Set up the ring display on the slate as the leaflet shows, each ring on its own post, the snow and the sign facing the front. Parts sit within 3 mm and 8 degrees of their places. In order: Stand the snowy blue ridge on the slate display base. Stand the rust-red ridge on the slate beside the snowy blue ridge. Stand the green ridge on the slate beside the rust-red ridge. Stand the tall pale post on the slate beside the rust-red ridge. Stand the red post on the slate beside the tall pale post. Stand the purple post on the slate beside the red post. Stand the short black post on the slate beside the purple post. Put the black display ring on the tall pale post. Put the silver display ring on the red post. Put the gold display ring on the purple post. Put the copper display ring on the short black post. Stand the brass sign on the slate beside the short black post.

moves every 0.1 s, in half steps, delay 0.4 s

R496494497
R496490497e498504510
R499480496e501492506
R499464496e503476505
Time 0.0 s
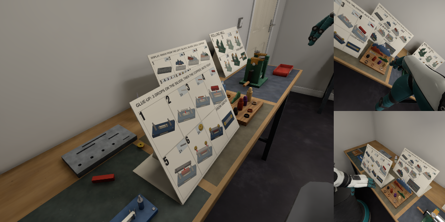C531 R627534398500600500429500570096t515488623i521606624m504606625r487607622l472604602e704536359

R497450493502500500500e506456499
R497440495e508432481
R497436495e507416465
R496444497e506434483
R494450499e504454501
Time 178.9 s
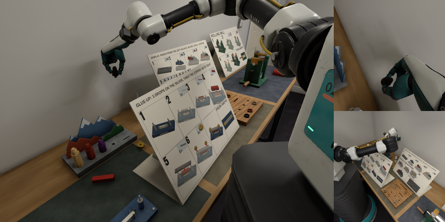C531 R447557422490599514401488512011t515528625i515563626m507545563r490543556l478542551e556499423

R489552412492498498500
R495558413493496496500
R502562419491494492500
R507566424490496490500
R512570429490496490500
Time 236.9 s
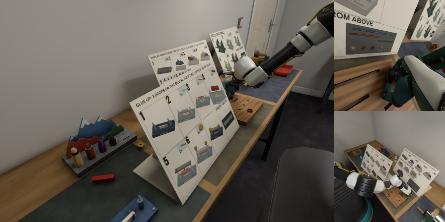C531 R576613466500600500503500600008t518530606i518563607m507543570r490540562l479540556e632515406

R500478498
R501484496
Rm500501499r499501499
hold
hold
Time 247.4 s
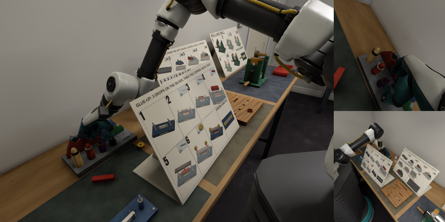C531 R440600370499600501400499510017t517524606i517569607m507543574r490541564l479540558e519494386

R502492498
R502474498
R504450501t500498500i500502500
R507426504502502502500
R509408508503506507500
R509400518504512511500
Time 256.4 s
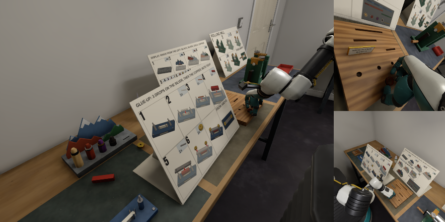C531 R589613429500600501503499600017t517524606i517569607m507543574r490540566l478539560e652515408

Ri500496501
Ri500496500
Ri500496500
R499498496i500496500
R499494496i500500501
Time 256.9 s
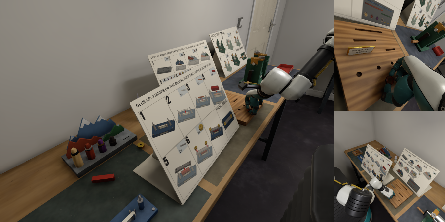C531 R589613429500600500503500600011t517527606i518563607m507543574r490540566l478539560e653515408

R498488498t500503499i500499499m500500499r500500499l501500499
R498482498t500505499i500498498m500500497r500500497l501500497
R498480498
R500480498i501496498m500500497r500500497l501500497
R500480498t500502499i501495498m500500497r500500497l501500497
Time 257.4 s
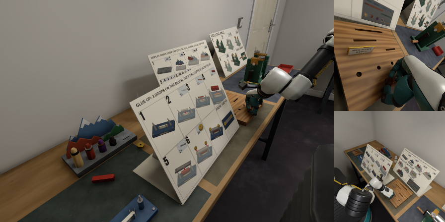C531 R589612429500600500503500600012t517525606i518560608m507543574r490540566l479539559e654515408

R498486498m500500497
Rm500500497r500500497l500501498
hold
Rm500500497r500501498l500501499
hold
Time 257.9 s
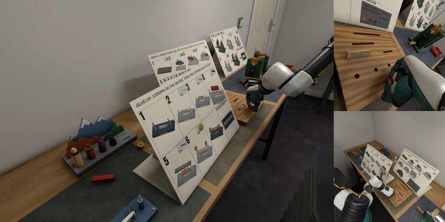C531 R590608429500600500503500600009t517528606i518561608m507543569r490540561l479539555e659518406

R493486496498498502500
R483466494497494504500m500501499r500501499l500501499
R464450495496486507500
R444442497495476513500
R425440505494470517500r499501499
R417438516498466520500
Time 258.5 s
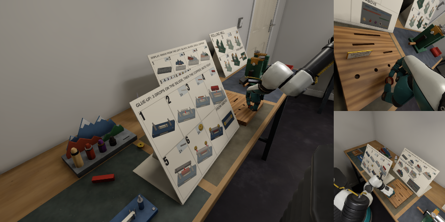C531 R589607429500600500502500600009t517528606i518561608m507543565r490541559l479540553e659518406

R417436528500468518500
R419434537502470519500
R423428546504474519500
R430422551506478520500
R438420555509482518500
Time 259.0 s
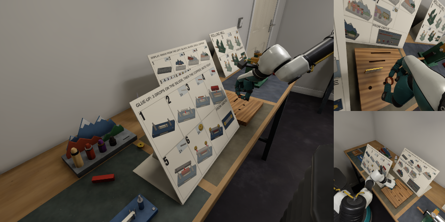C531 R572592430487599495478503598010t517528606i518561608m507544564r490542558l479541552e659512405

R442418554511484516500
R449418551511486515500
R459426543510490512500
R469438533508492510500
R479452522507496507500
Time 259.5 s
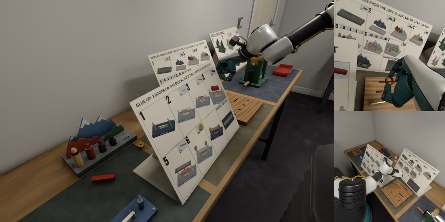C531 R554574443474596495459493591010t517528606i518561608m507544564r490542558l478541552e648494404

R487468512
R495484503502498502500
hold
R500498498
hold
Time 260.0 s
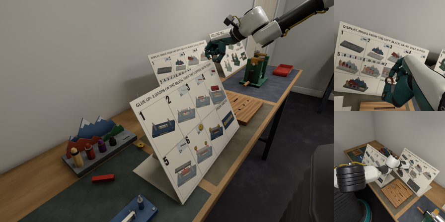C531 R545558453466594500453483587010t517528606i518561608m507544564r490542558l478541552e642486402

hold
hold
hold
R501496496
R503496495
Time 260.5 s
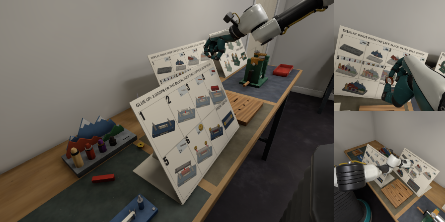C531 R544558453465594500452483586010t517528606i518561608m507544564r490542558l478541552e642487402

hold
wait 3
B501500506
B503499518
B505498530
B506497541
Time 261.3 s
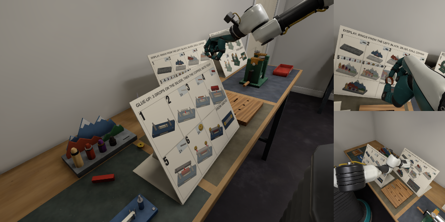C531 R545558453465594500452483586010t517528606i518561608m507544564r490542558l478541552e643487402

B508497552
B510497561
B511496567
B511496573
B512496575
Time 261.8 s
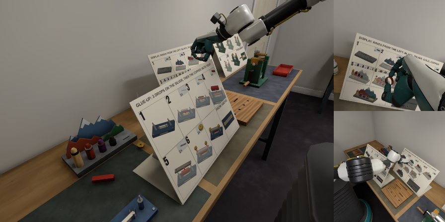C531 R523557446466594495442483579010t517528606i518561608m507544564r490542558l478541552e627487409

B512496575
B512496575
B511496571
B510496565
B509497557
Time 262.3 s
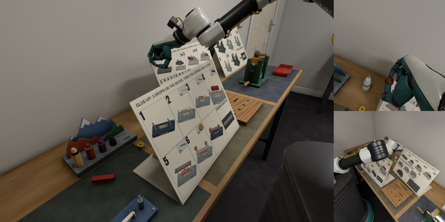C531 R479558423468594486422483561010t517528606i518561608m507544564r490542558l478541552e589487415

B507498547
B505498536
B504498525
B502499511
hold
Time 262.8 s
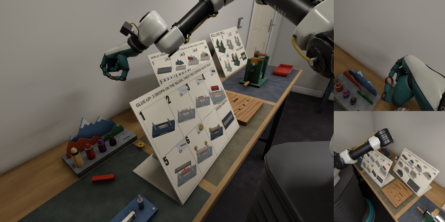C531 R447558395473594479410483541010t517528606i518561608m507544564r490542558l478541552e557487412

R502496498
hold
hold
R497518495507498497500t499501499i501494497
R496544491511494494500
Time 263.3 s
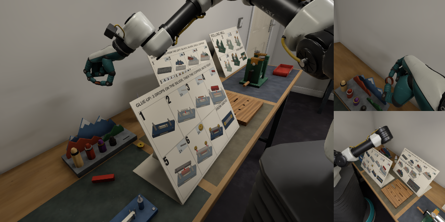C531 R442558388473594478409483537010t517528606i518561608m507544564r490542558l478541552e551487411

R497570485518490489500
R500586478521486486500
R504592472522484484500
R510596469520482484500
R517594469517482485500
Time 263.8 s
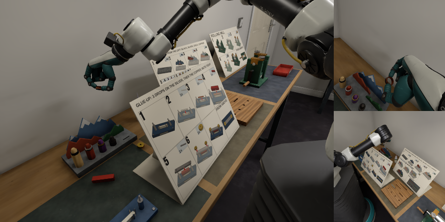C531 R442566387478596484407484532010t517527606i518560608m507544564r490542558l478541552e545487408

R520588469515482487500
R519572475511486488500
R516556481508490491500
R508540489
R505530495
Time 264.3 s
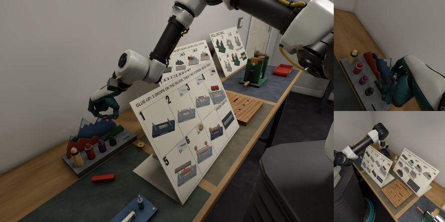C531 R444589381492600498402493517010t517527606i518560608m507544564r490542558l478541552e532490400

R502514498500500500500
hold
hold
hold
hold
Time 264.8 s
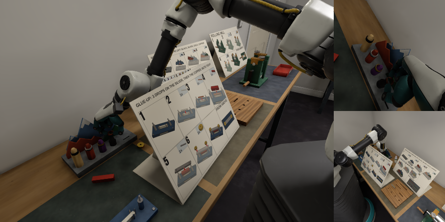C531 R446602378497600502401497510010t517527606i518560608m507544564r490542558l478541552e524495394

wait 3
R500502498
R500508498500500502500
R503512496
R503512496
R502512498
R502510498
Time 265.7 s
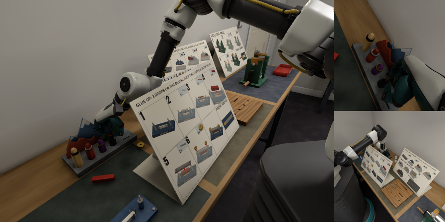C531 R446603378497600502401497510010t517527606i518560608m507544564r490542558l478541552e523496394

R502508498
R503504496
R502502498
R502500498
hold
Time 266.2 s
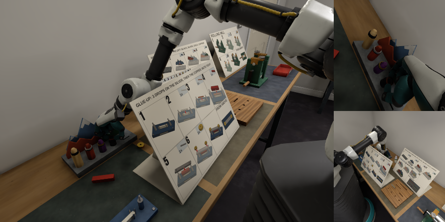C531 R446608378497600502401497510010t517527606i518560608m507544564r490542558l478541552e521499393

hold
Rt499501500i501496498
Ri500499499
Rt500499500i500501500
Rt500496500i500503500
Rt500494501i500505500
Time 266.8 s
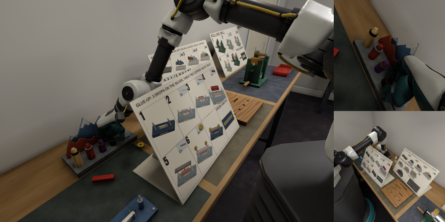C531 R446609378497600502401497510010t517527606i518560608m507544564r490542558l478541552e521499393

Rt500496500
Rt500501500i499505500m500499504r500500502l500499502
Rt500503499m500500506r500500504l500500503
Rm500499507r500499503l500499503
R502490498m500500505r500500502l500500503
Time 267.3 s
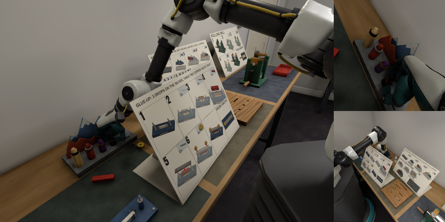C531 R446609378497600502401497510017t517523607i518565608m507544564r490542558l478541552e521499393

R502484498m500500504r500500502
R502476498r500500502
R502470498r500500502l500500502
R503466496r500500502
R503466496
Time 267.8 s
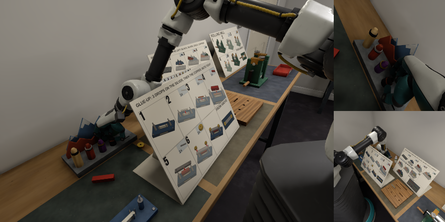C531 R446608378497600502401497510016t517525606i517569608m507543573r490542562l478540557e521499393

R502478498l501499501
Rr500499501
R502496498
Rr500499501
hold
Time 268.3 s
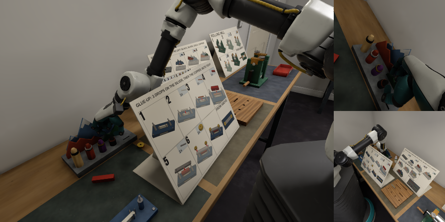C531 R446601378497600502401497510016t517525606i517569608m507544574r490542564l478540558e524495394

R500482498500500502500
R494460499499500504500
R487432502496502507500
R481408504493504513500
R478390506491508514500
R482386507491510514500
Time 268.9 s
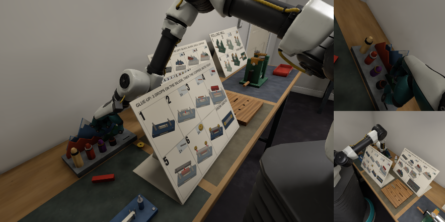C531 R445598378496600501401495510016t517525606i517569608m507544574r490540566l478539559e525493395

R486384507489512514500
R494384509489512512500
R501390506490510510500
R510404502492508509500
R513422498494506507500
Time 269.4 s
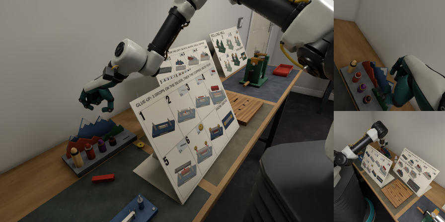C531 R440572380484598494403485518016t517525606i517569608m507544574r490540566l478539559e536484400

R513442496
R509464496500502502500
hold
hold
R500496498
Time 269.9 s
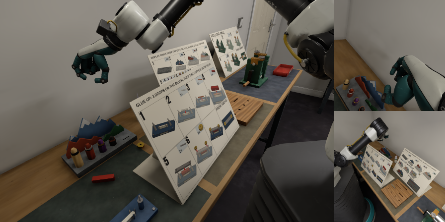C531 R441551381476596489406480526016t517525606i517569608m507544574r490540566l478539559e546477402

hold
hold
hold
B498498493
B495495479
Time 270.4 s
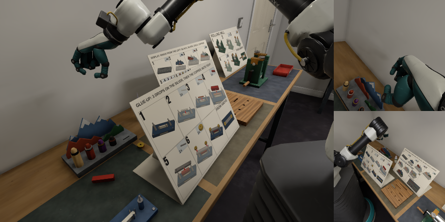C531 R441548381476596489406479526016t517525606i517569608m507544574r490540566l478539559e549476402

B492491464
B489488451
B486485441
B484483434
B483483430
B483483428
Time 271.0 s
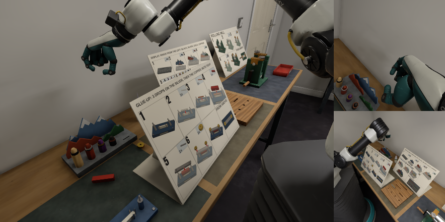C531 R447548391475597491407479532016t517525606i517569608m507544574r490540566l478539559e557476407

B484483431
B485484436
B488487447
B491490458
B493493472
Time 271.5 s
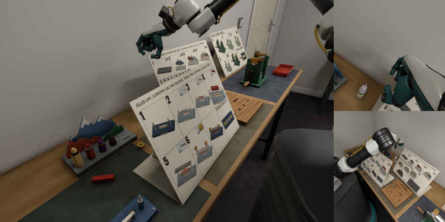C531 R488548438473596498420479556016t517525606i517569608m507544574r490540566l478539559e600475423

R495498495 B497497487
hold
hold
hold
hold
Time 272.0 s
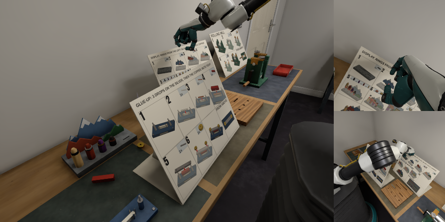C531 R517548459473596502430479568016t517525606i517569608m507544574r490540566l478539559e621475426

hold
hold
hold
hold
hold
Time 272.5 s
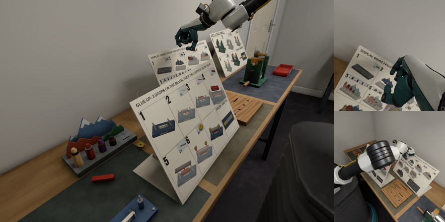C531 R516548459474596502430479568016t517525606i517569608m507544574r490540566l478539559e621475426

hold
hold
R498496498502496500500
R495494497506488499500
R489492496513478498500
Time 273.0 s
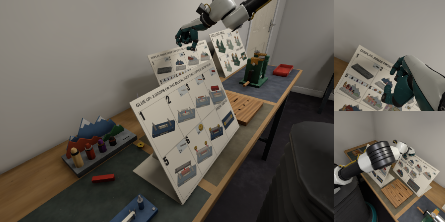C531 R517548459474596502430479568016t517525606i517569608m507544574r490540566l478539559e621475426

R485492495521466498500
R482494496527456497500
R482498496532448494500
R485502493536440491500
R491508492543432490500
R500514492547426487500
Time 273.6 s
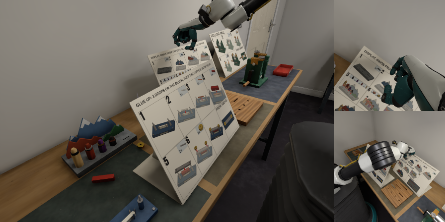C531 R514547459474596506420475555016t517525606i517569608m507544574r490540566l478539559e620476426

R511526494550420484500
R521534496551418480500
R533546500551416478500
R546552505550416475500
R557556510544418472500
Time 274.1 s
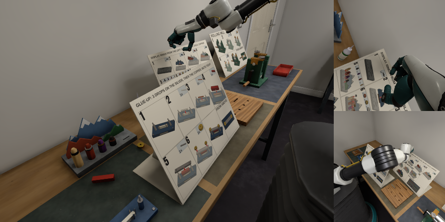C531 R511550459473592528404476487016t517525606i517569608m507544574r490540566l478539559e619482430

R566558515541420468500
R574558519537424467500
R579556522531430466500
R579548522523438466500
R575540523517446467500
